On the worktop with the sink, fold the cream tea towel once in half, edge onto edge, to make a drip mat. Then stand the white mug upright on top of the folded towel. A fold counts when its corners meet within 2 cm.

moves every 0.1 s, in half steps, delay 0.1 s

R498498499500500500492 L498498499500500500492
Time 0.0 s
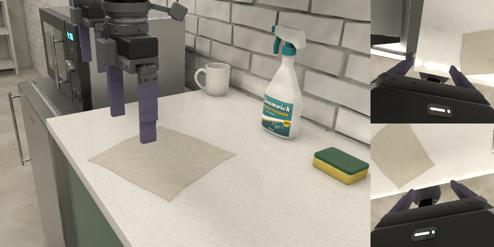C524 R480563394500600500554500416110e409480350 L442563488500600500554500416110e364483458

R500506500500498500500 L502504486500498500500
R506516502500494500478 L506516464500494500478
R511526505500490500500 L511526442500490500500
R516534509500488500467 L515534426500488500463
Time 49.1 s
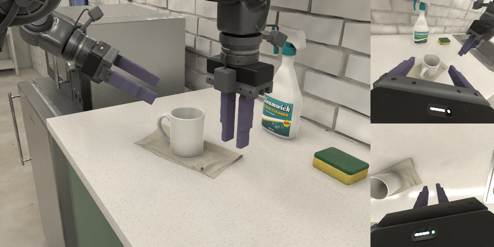C524 R525576407502600502567500426025e457501354 L485562445587550503503500400104e358481455

hold
hold
hold
L497498501
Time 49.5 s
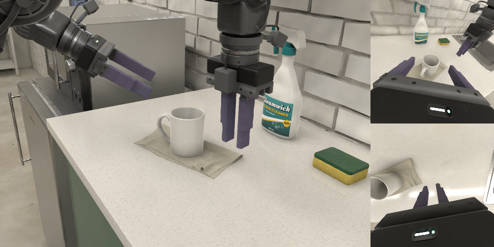C524 R525576407503600502567500426025e457501354 L483560445587550503504500400104e354481456

hold
hold
hold
hold
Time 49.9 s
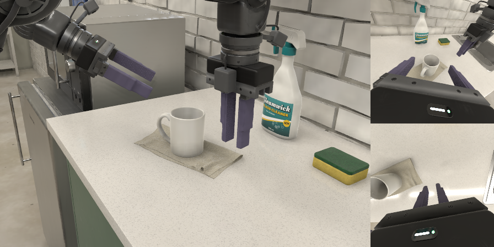C524 R525576407503600502567500426025e457501354 L483560445587550503504500400104e354481456

hold
hold
hold
hold
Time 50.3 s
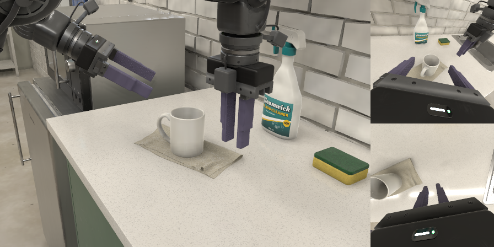C524 R525576407503600502567500426025e457501354 L483560445587550503504500400104e354481456

done
